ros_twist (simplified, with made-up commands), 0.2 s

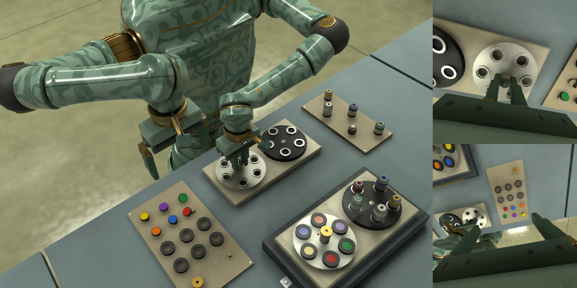R 436 -289 1145, 0 0 -100, 0 -100 0, 110. L 366 -90 903, 0 0 -100, 0 -100 0, 21. Camera 936 -494 1764, -58 34 -74, 58 81 -8

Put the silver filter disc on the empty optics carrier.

right_twist: {linear: {x: 0.000, y: 0.000, z: 0.000}, angular: {x: 0.00, y: 0.00, z: 0.00}}
right_gripper: {position: 0.110}
left_twist: {linear: {x: 0.000, y: 0.000, z: -0.003}, angular: {x: -0.01, y: 0.01, z: 0.00}}
left_gripper: {position: 0.034}
